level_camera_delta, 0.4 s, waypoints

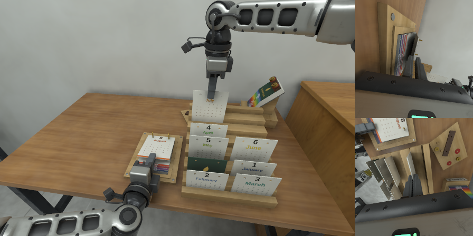R 106 246 455, 0 100 -2, 13 2 99, 1. L -82 425 345, 14 17 98, 2 -99 17, 7. Base. Head -21 37. Camera 475, 0 60 80, 100 0 0

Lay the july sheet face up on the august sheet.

R509422482495503524499 L519426455534522500501 B500500500 E501500
